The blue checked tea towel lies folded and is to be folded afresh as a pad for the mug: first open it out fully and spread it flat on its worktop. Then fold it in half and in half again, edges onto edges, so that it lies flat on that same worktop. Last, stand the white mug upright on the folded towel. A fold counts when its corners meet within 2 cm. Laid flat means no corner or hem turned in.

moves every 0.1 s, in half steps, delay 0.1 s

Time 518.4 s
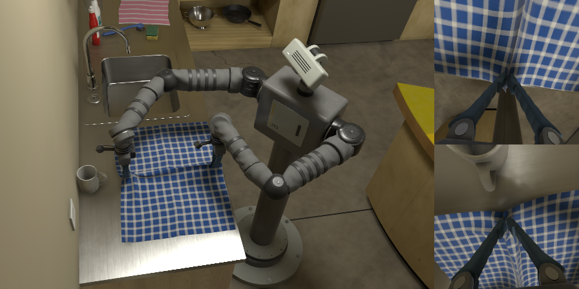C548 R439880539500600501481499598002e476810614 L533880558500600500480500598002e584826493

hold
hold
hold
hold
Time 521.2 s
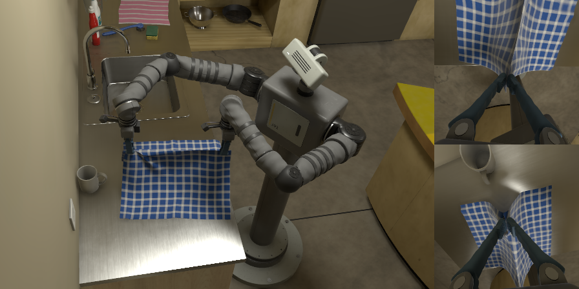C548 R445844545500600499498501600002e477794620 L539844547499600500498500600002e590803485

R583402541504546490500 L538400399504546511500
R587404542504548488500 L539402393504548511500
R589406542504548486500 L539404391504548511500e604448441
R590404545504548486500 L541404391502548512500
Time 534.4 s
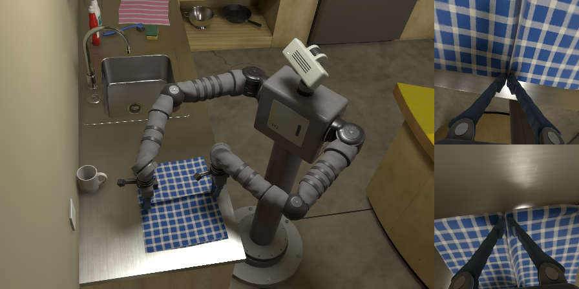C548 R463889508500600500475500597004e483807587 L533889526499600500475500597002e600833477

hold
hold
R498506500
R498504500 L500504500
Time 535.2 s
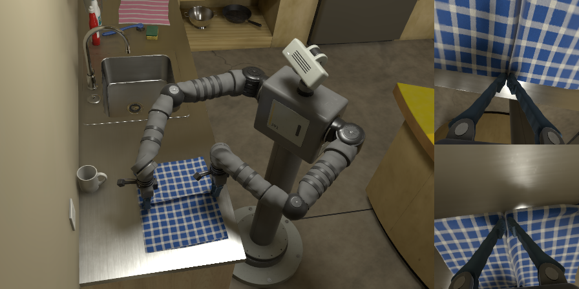C548 R463888508500600500475500597004e483806587 L533888526499600500475500597002e600832477

R496452499 L504452501
R496450499 L506450503e496474497
R496464499 L504462501
hold
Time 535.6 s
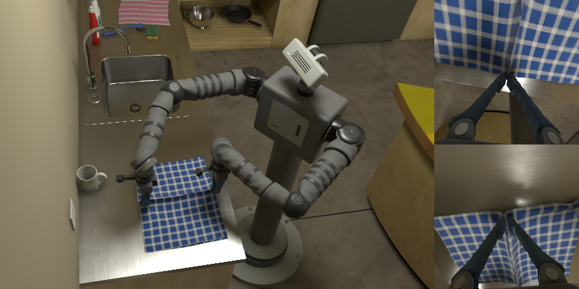C548 R462881508500600500475500597004e483803587 L533881526499600500475500597002e600828476

R500494500
R500498500
hold
hold
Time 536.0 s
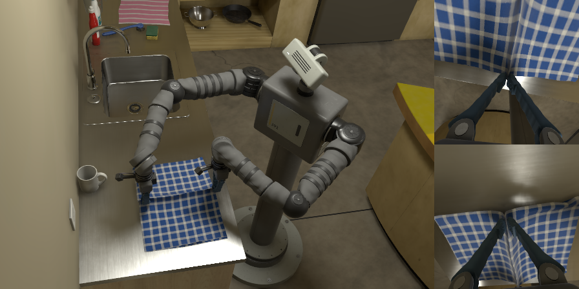C548 R462880508500600500475500597004e483802587 L534880526499600500475500597002e600827476

R500488500 L500488500
R502476500 L502476502
R504464501 L504464503
R504462501 L504462501
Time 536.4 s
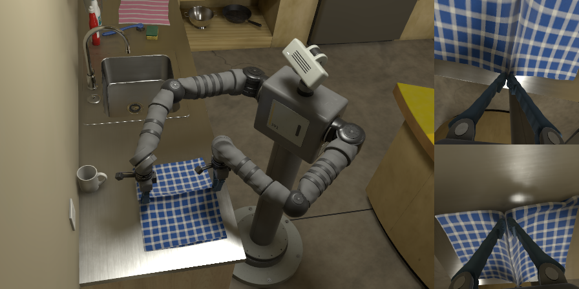C548 R462877507500600500475500597004e483801587 L534877526499600500475500597002e600826476

R504468501 L504468501
R502478500 L502478500
hold
L500496500
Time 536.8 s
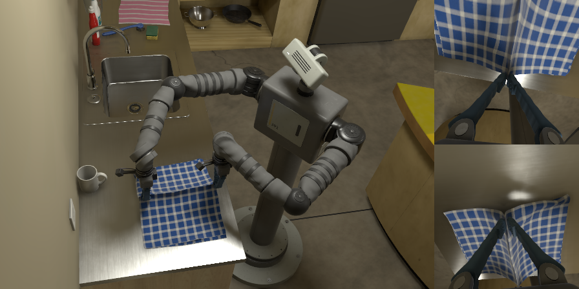C548 R463872508500600500475500597004e484798588 L534872526499600500475500597002e599822476

hold
hold
R500510500 L498510498
R500520500 L497520495500500500512
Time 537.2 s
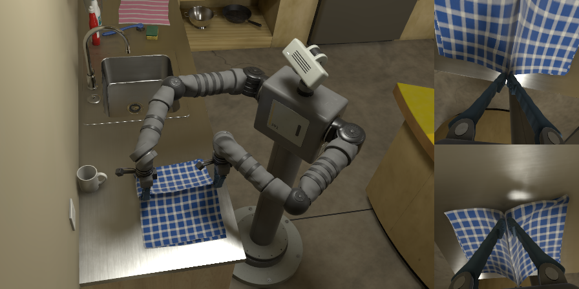C548 R463872508500600500475500597004e484798588 L534872526499600500475500597002e599822476

R500528500 L495530493
R500528500 L493528493500500500538
R500518500 L495520495
R500510500
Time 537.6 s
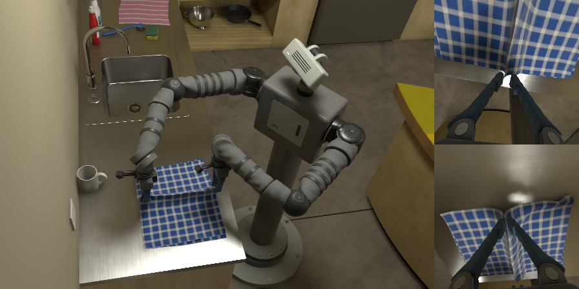C548 R463877508500600500475500597004e483800587 L533877525500600500474500597041e600825476

hold
L500500500500500500506
L500498500
L500496500
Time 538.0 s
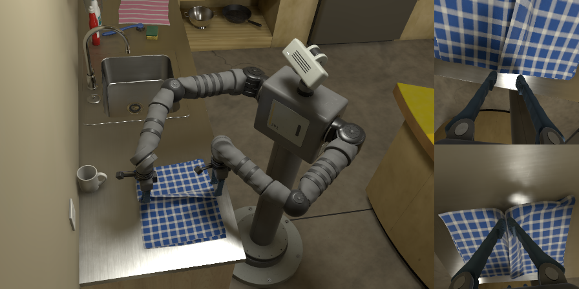C548 R463877508500600500475500597004e483800587 L533877525500600500475500597047e600825476

L496492499
L490490498
L477492494
L465496490
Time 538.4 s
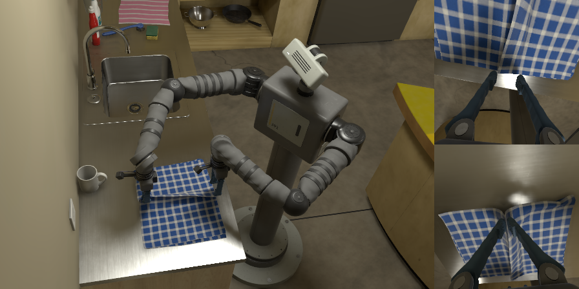C548 R463877508500600500475500597004e483800587 L532876525500600500474500597047e599824476

L459498488
L463500490
L475500492
hold
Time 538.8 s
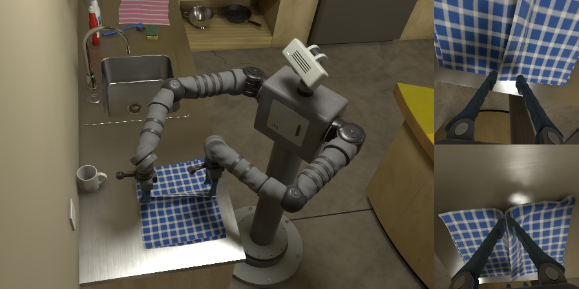C548 R463877508500600500475500597004e483800587 L526876523500600500475500597047e596822478

hold
hold
hold
hold
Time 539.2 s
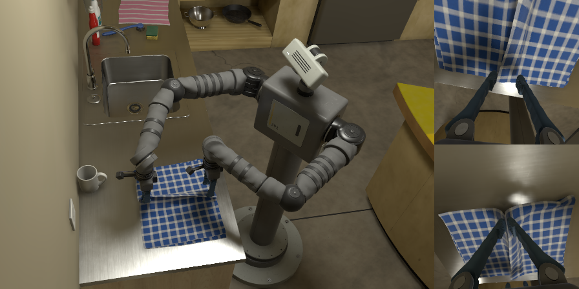C548 R463877508500600500475500597004e483800587 L525876523500600500475500597047e596822479

hold
hold
hold
hold
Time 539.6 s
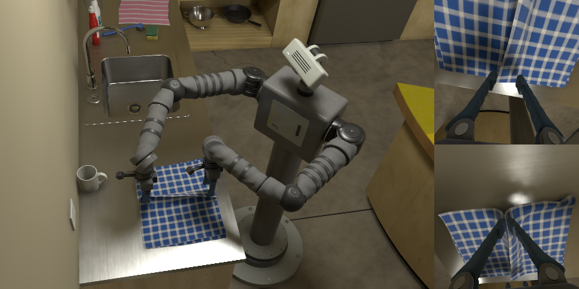C548 R463877508500600500475500597004e483800587 L525876523500600500475500597047e596822479

hold
L499504504500500500514
L499510506500500500524
L499522506
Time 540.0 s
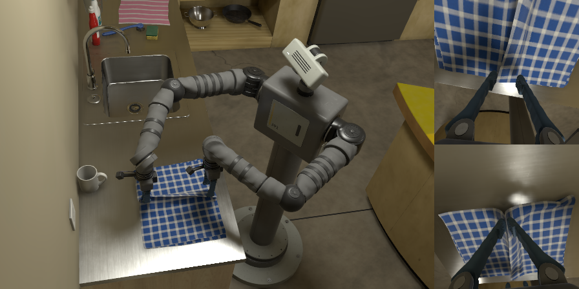C548 R463877508500600500475500597004e483800587 L525876523500600500474500597053e595823479

L499532504e501528504
L500542502
L500546500
L500542500
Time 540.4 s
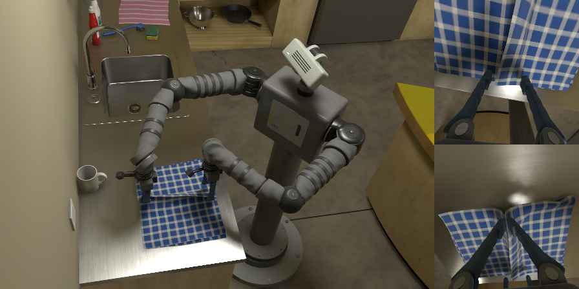C548 R463877508500600500475500597004e483800587 L525881524500600500475500597071e595826480

L498530500
L500518500
hold
L500502500
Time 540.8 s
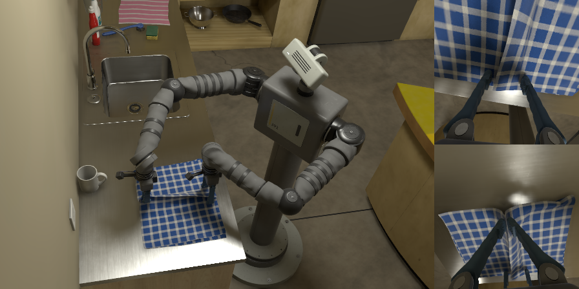C548 R463877508500600500475500597004e483800587 L525886524500600500474500597071e596830480

L500500500500500500488
hold
hold
hold
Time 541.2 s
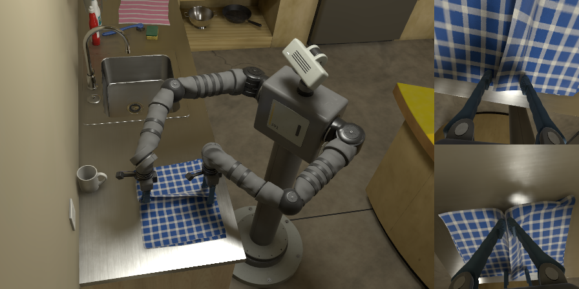C548 R463877508500600500475500597004e483800587 L525886524500600500474500597062e596830480

L500500500500500500488
hold
L500498500
hold
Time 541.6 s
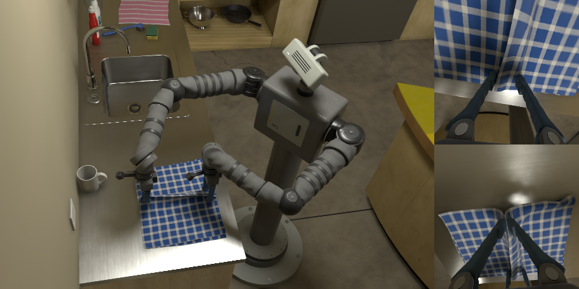C548 R463877508500600500475500597004e483800587 L525886524500600500474500597047e596830480

L500498500500500500490
L500498500
L500496500500500500490
L500494500
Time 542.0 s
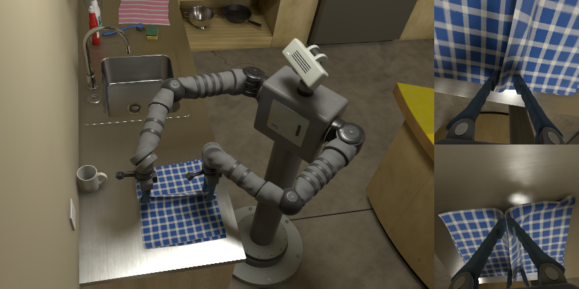C548 R463877508500600500475500597004e483800587 L525886524500600500474500597031e596830480

L500494500500500500492
L500494500
L500494500
hold
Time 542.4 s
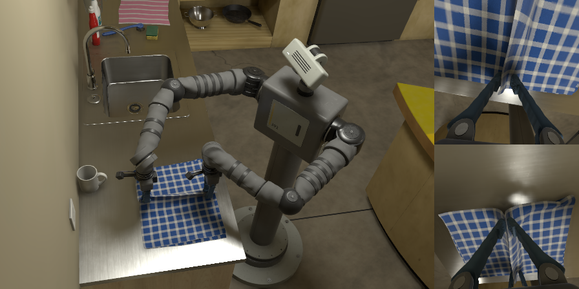C548 R463877508500600500475500597004e483800587 L525885524500600500474500597018e596829480

hold
hold
L500498502500500500512
L499498506500500500521
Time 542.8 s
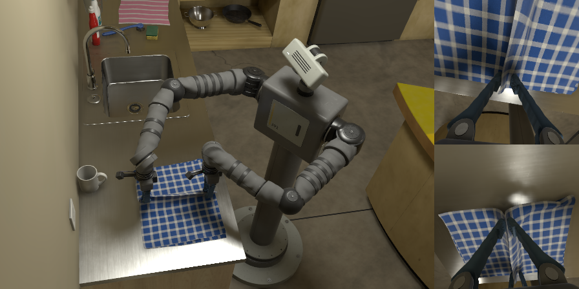C548 R463877508500600500475500597004e483800587 L525885524500600500474500597018e596828480

L496500512
L496502515
L496508512
L499514508
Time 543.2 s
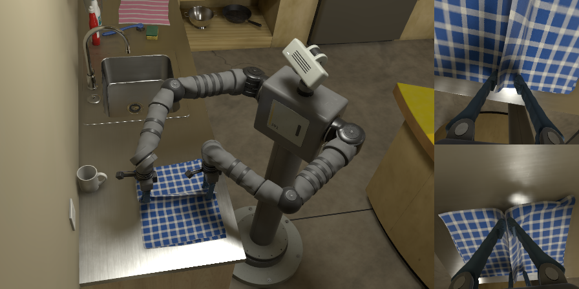C548 R463877508500600500475500597004e483800587 L525885526500600500474500597039e595828481

L500516502
L500514502500500500491
L500508498
L500504498500500500483
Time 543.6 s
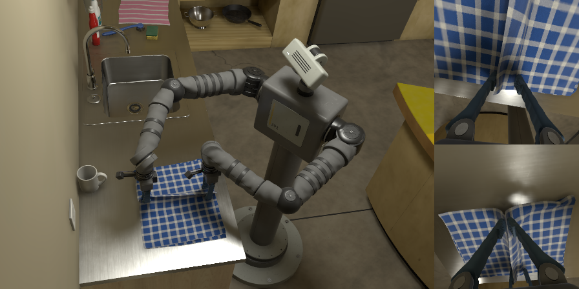C548 R463877508500600500475500597004e483800587 L524887526500600500474500597039e595830482

L501502492
L502502490500500500479
L504502488
L504502488
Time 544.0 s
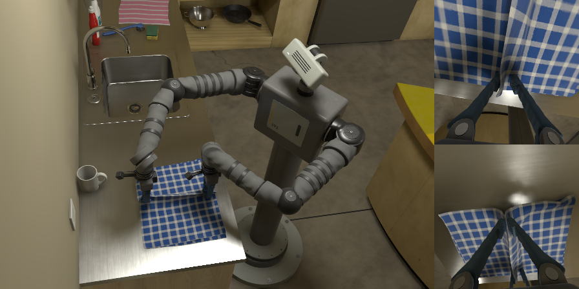C548 R463877508500600500475500597004e483800587 L525887525500600500474500597018e595830481

hold
L501502494
L500504498
L500506498
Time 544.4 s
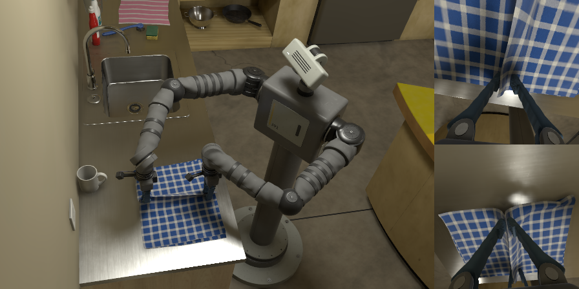C548 R463877508500600500475500597004e483800587 L525888524500600500474500597018e596830480

L500508498
L500508500
hold
hold
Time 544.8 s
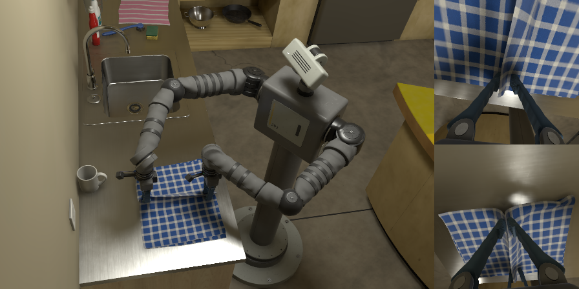C548 R463877508500600500475500597004e483800587 L525888524500600500474500597018e596831480

hold
hold
L500508500500500500494
hold
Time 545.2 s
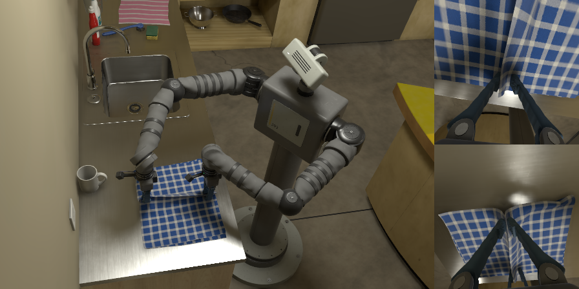C548 R463877508500600500475500597004e483800587 L525888524500600500474500597018e596831480

hold
hold
hold
hold
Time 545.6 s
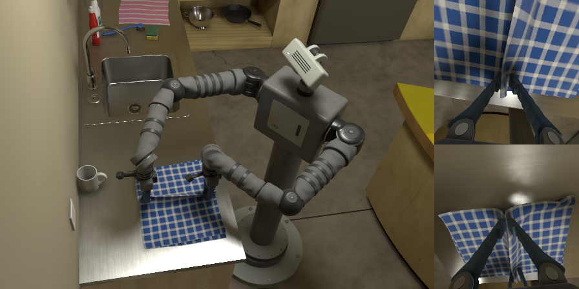C548 R463877508500600500475500597004e483800587 L525888524500600501474499597013e596831480

L500508498500500500494
L500508498500500500494
hold
hold
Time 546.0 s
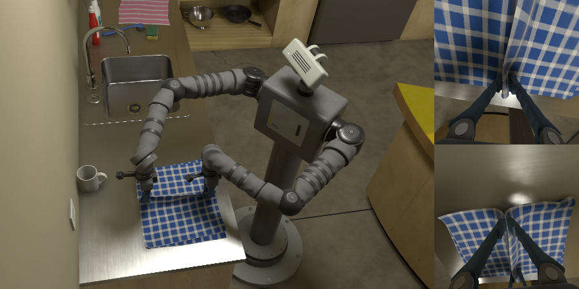C548 R463877508500600500475500597004e483800587 L525888524500600501474499597005e596831480

hold
hold
hold
hold
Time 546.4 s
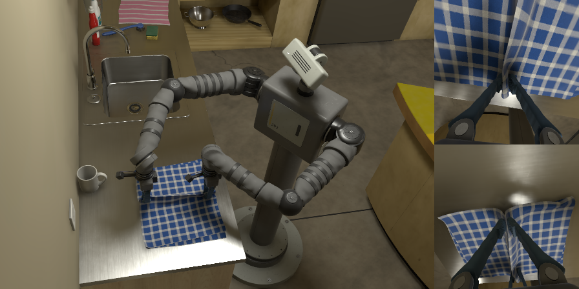C548 R463877508500600500475500597004e483800587 L525888524500600501474499597005e596831480

hold
hold
hold
hold
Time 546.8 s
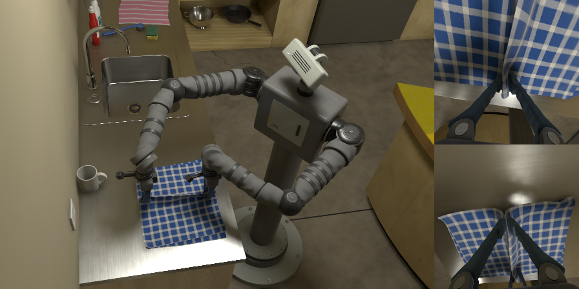C548 R463877508500600500475500597004e483800587 L525888524500600501474499597005e596831480

hold
hold
hold
hold
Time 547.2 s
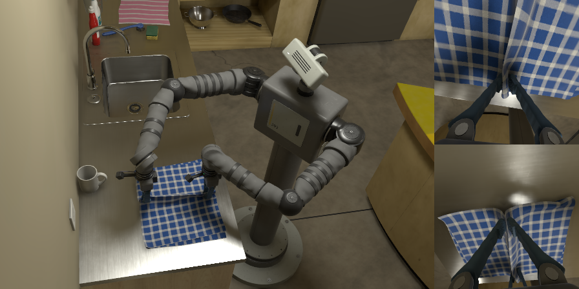C548 R463877508500600500475500597004e483800587 L525888524500600501474499597005e596831480

hold
hold
hold
hold
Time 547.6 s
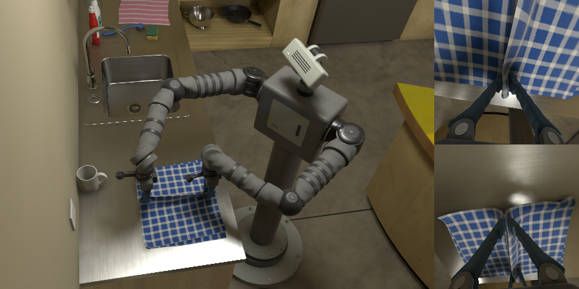C548 R463877508500600500475500597004e483800587 L525888524500600501474499597005e596831480

hold
hold
hold
hold
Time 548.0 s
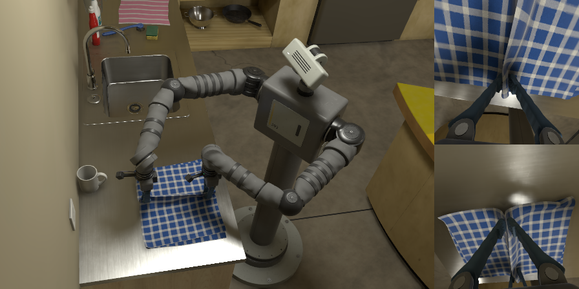C548 R463877508500600500475500597004e483800587 L525888524500600501474499597005e596831480

hold
hold
hold
hold
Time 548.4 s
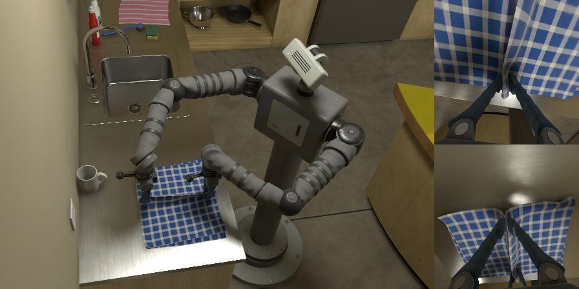C548 R463877508500600500475500597004e483800587 L525888524500600501474499597005e596831480

hold
hold
hold
hold
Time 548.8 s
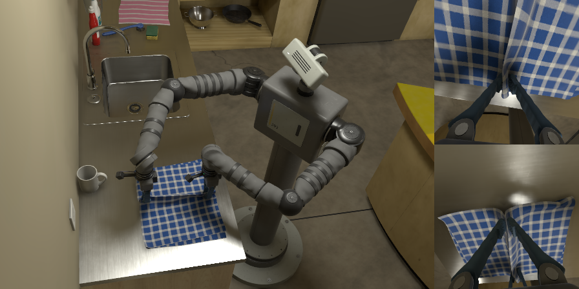C548 R463877508500600500475500597004e483800587 L525888524500600501474499597005e596831480

hold
hold
hold
hold
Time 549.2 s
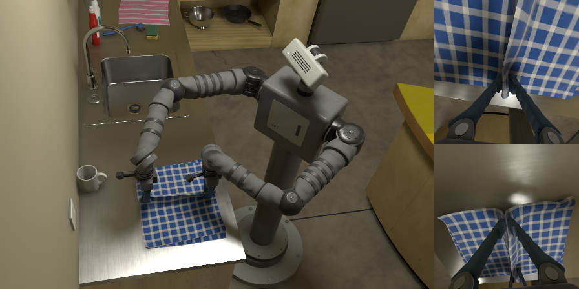C548 R463877508500600500475500597004e483800587 L525888524500600501474499597005e596831480

hold
hold
hold
hold
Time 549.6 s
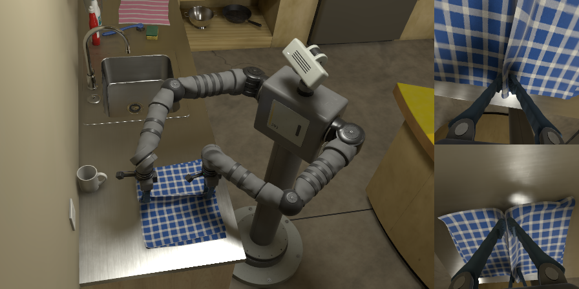C548 R463877508500600500475500597004e483800587 L525888524500600501474499597005e596831480

hold
hold
hold
hold
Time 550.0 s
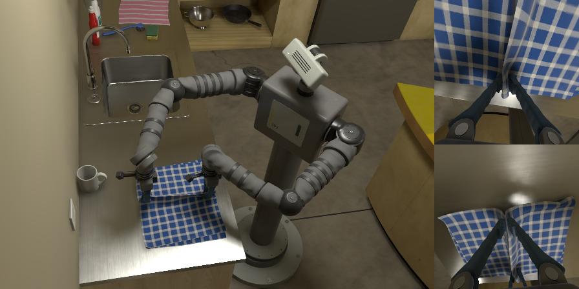C548 R463877508500600500475500597004e483800587 L525888524500600501474499597005e596831480

hold
hold
hold
hold
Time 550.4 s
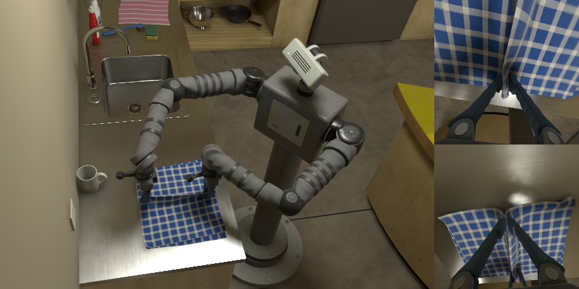C548 R463877508500600500475500597004e483800587 L525888524500600501474499597005e596831480

hold
hold
hold
hold
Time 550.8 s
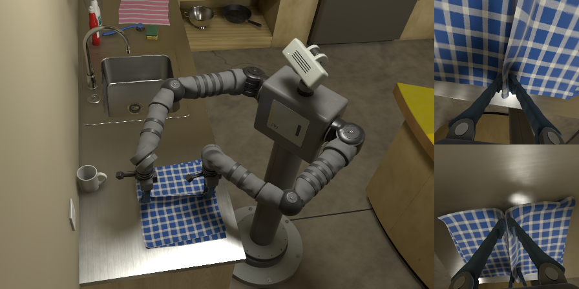C548 R463877508500600500475500597004e483800587 L525888524500600501474499597005e596831480

L502510500
hold
hold
hold
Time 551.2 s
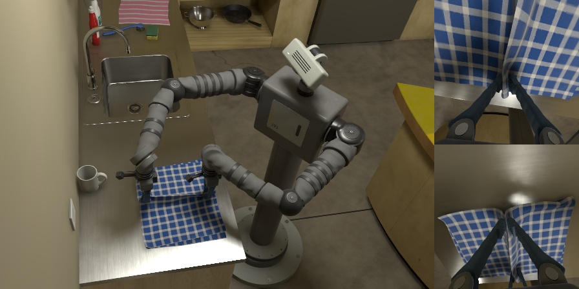C548 R463877508500600500475500597004e483800587 L525888524500600501474499597005e596831480

hold
L502508498
L502504498
L502500498
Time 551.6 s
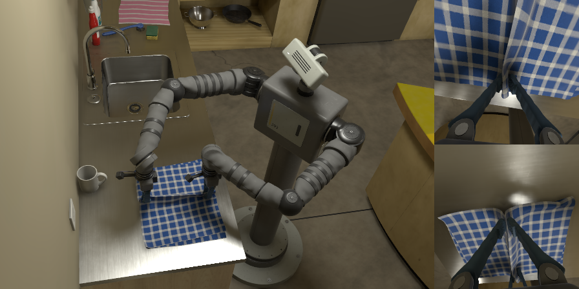C548 R463877508500600500475500597004e483800587 L525888524500600501474499597005e596831480

L502492500
R500494500 L502478500
R500488500 L500462500498500500495
R500482500 L500452500e494474499
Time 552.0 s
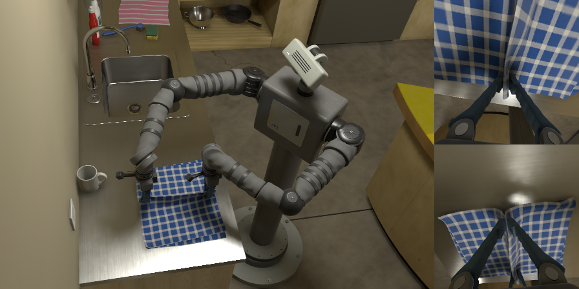C548 R463877508500600500475500597004e483800587 L525887524500600501474499597003e596830480

R500480500 L500452500
R500484500 L500466500
hold
L500494500
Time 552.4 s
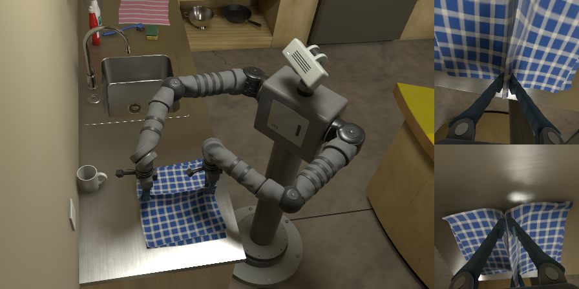C548 R463874508500600500475500597004e484799588 L525879524500600500474500597002e595826480

hold
hold
hold
hold
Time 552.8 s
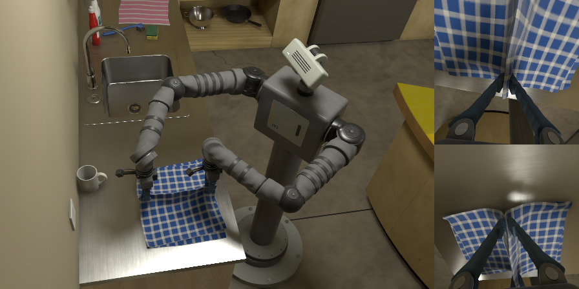C548 R463874508500600500475500597004e484798588 L525879524500600500474500597002e595825480

R500514500 L498508500
R500528500 L494518499
R500546500 L492528499
R500556500500500500505 L490534498502500500510
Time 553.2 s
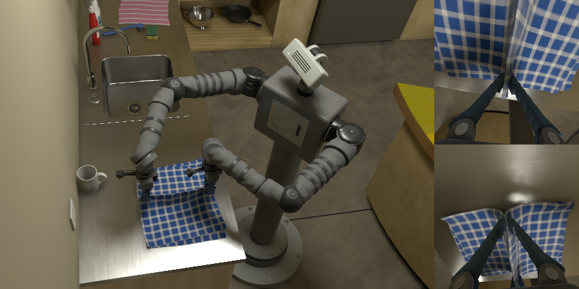C548 R463876508500600500475500597004e484799587 L525881524500600500474500597002e595826480

R500554500 L492532499500500500507
R500544500498500500526 L492526497500500500528
R500528500 L494516499
L498508500
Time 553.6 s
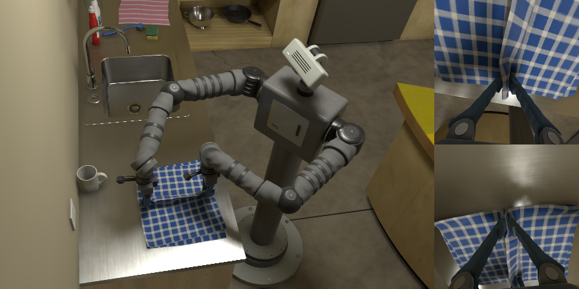C548 R463884508500600500475500597009e483804587 L523886523500600500474500597008e595829481

hold
hold
L500500500
R500500500500500500514 L500498500500500500514
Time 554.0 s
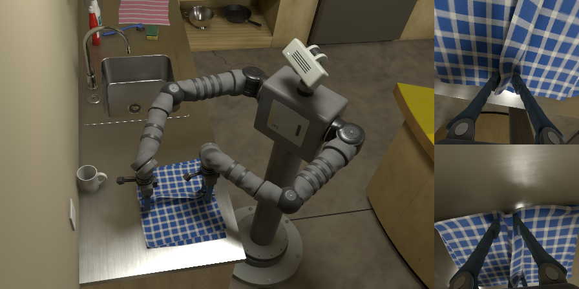C548 R463885508500600499475501597030e483805587 L523886523500600500474500597030e595829481

R500494500 L500494500
R500488500500500500503 L500486500
R500474500 L500472500
R502464502500498500507 L498456498500498500509
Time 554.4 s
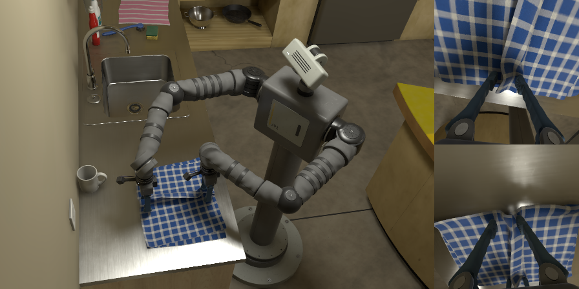C548 R463884508500600499475501597047e483804587 L523884523500600500474500597044e595828481

R510450514500490500500 L498440490500488500500
R524444530500476500509 L497432477500476500510
R544454557502456500500 L497446457500452500500
R562470581502436500510 L495466439500432500509
